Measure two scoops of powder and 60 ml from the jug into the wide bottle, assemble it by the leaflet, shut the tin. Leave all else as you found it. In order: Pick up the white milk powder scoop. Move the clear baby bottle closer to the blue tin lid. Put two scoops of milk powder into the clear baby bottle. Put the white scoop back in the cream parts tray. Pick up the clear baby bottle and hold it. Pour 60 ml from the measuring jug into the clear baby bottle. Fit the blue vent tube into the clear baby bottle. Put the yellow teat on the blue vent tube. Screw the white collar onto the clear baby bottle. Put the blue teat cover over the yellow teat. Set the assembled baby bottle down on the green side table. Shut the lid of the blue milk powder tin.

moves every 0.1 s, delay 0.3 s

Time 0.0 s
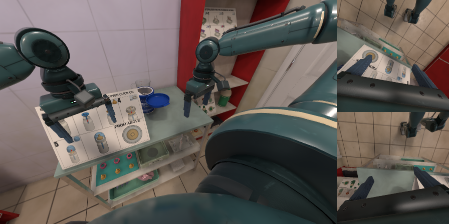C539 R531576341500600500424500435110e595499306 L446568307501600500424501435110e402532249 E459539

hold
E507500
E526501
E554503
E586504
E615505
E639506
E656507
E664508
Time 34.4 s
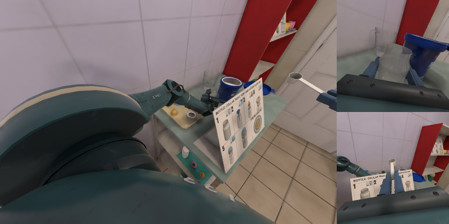C543 R597543307480506598592467521009e614573185 L579616417542509590591500458064e503565344 E551544

L485480487500521500500e448486515
L485487493501521500500
L486489500501517500500
L491495502500509500500
L497499501
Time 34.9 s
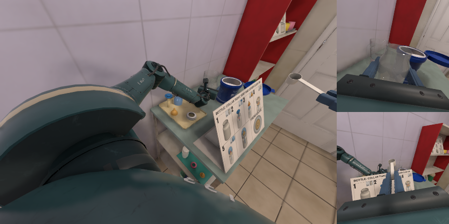C543 R597543307480506598592467521009e614573186 L575600413560509580580500440064e484551353 E551544

hold
L500500501500500500500
hold
hold
E499500
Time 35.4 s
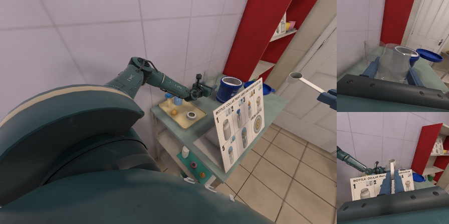C543 R597543307480506598592467521009e614572186 L571597413571509570570500429064e474549354 E551544

E486501
E462501
E431502
E400503
E373504
E353504
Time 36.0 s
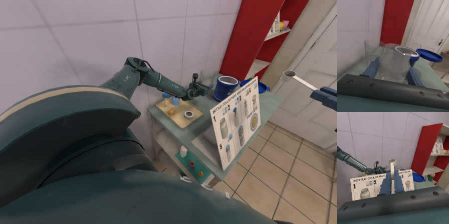C544 R593543311475506597591467526009e616572191 L561597416568509573573500432064e468549352 E548544

E341505
E339505
E346505
E362504
E386503
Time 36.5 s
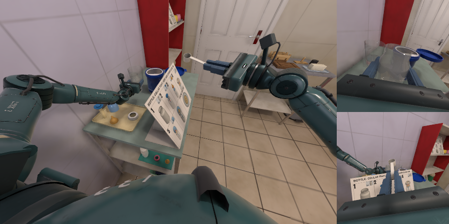C545 R524543350421506561556467576009e615572269 L435596413509509599600500491064e400548306 E511545

E417502
E451501
hold
hold
hold
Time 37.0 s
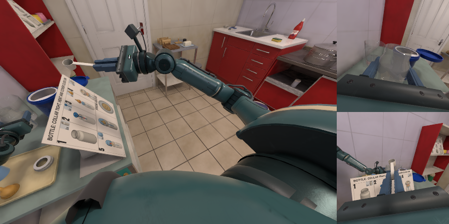C546 R440542335400506495494467594009e563571332 L331596325442509581582500558064e375548221 E470546

hold
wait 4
B500499501
B500497503
B501495505
B501494506
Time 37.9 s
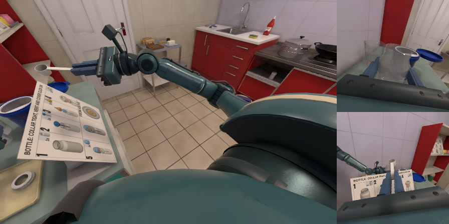C546 R432542329401506487486467593009e554571337 L324596311436509576577500564064e376548211 E465546

B501494507
B501493508
B501491509
B501490510
B502489511
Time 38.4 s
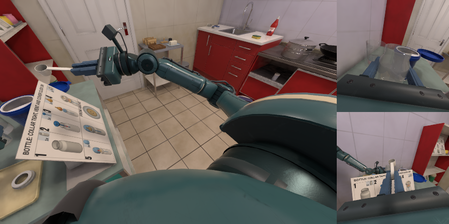C546 R432542329401506487486467593009e554571337 L324596311436509576577500564064e375548211 E465546

B502487512
B502486514
B502485515
B502484516
B502483517
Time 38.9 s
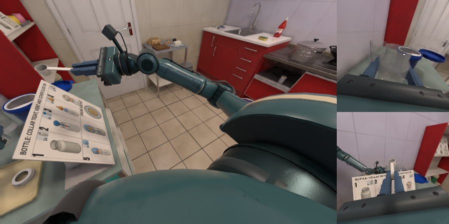C546 R432542329401506487486467593009e554571336 L324596311436509576577500564064e375548211 E466546

B503482519
B503481520
B503480521
B503479522
B503477523
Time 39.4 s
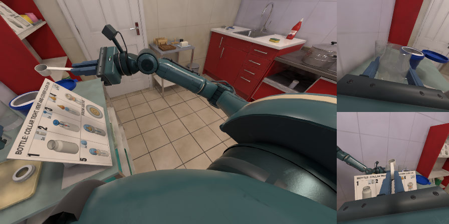C546 R432542329401506487486467593009e554571337 L324596311436509576577500564064e376548211 E465546

B503476524
B504476525
B504475526
B504474527
B504473528
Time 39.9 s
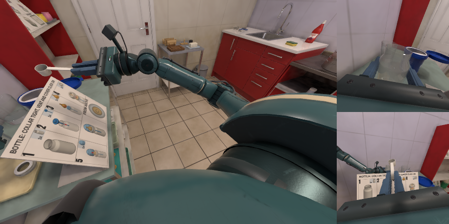C546 R432542329401506487486467593009e554571336 L324596311436509576577500564064e374548211 E465546

B504471529
B505470530
B505470530
B505470531
B505468533
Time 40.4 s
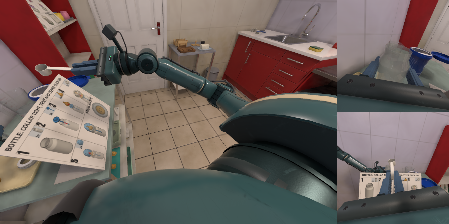C546 R432542329401506487486467593009e554571335 L324596311436509576577500564064e374548211 E466546

B505467533
B505467534
B505467535
B505465536
B506464536
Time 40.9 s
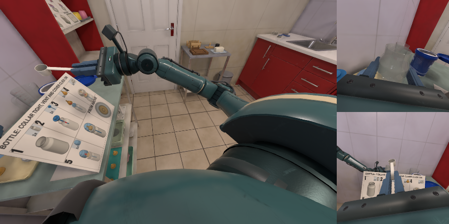C546 R432542329401506487486467594009e554571335 L324596311436509576577500564064e374548211 E465546

B506464537
B506464537
B506463538
B506462539
B506462539
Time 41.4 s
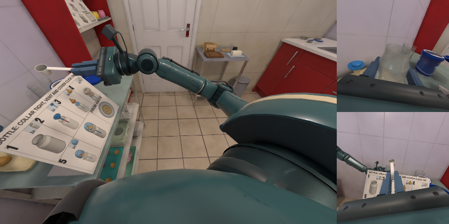C546 R432542329401506487486467594009e554571335 L324596311436509576577500564064e374548211 E465546

B506461539
B507460541
B507460541
B506460541
B506460541
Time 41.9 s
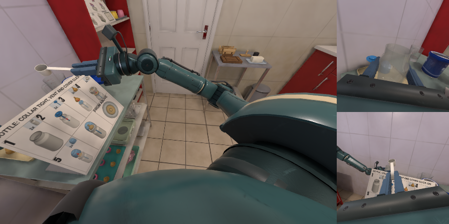C546 R432542329401506487486467593009e554571335 L324596311436509576577500564064e374548211 E466546

B507460541
B507459542
B507458543
B507459543
B507458543
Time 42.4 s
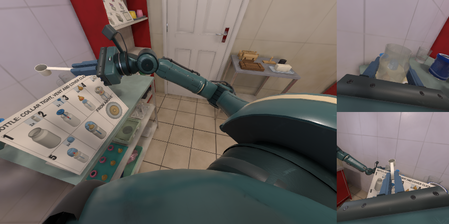C546 R432542329401506487486467593009e554571335 L324596311436509576577500564064e374548211 E465546

B507458542
B507458543
B507458543
B507458543
B507458543
